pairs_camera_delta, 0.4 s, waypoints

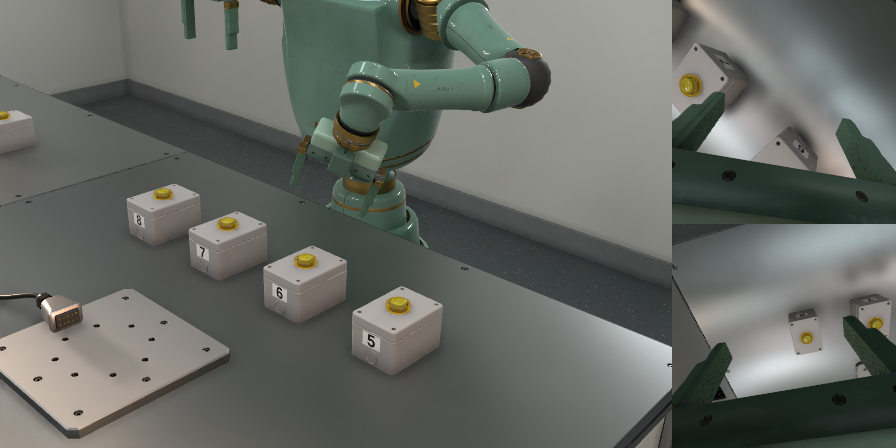R -229 -341 1511, -2 91 42, 72 30 -62, 110. L -10 -49 1343, -28 68 67, 92 39 -1, 110. Camera 663, 2 -91 -42

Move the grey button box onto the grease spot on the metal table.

R: position x=+0 y=+0 z=+0 rotation rx=-0.1 ry=+0.0 rz=-0.1 | L: position x=-117 y=-27 z=+11 rotation rx=-13.8 ry=+21.5 rz=+3.5
